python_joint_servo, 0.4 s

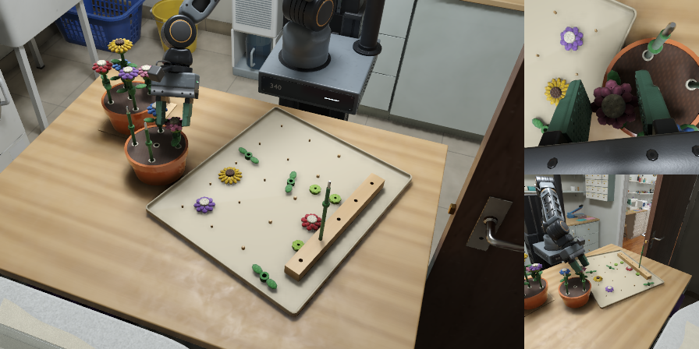R joints 22 26 98 43 32 111, 607 -147 159, 60 15 -79, 25 -97 0, 45. Torso joints 509. Base. Camera 1383 331 898, -66 -23 -71, -34 94 2
arm.servo_j([0.384, 0.446, 1.702, 0.757, 0.563, 1.937])
arm.gripper.move(0.045)
torso.move(0.509)
base.move(0.000, 0.000, 0.000)

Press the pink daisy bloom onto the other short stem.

arm.servo_j([0.383, 0.472, 1.709, 0.791, 0.540, 1.897])
arm.gripper.move(0.034)
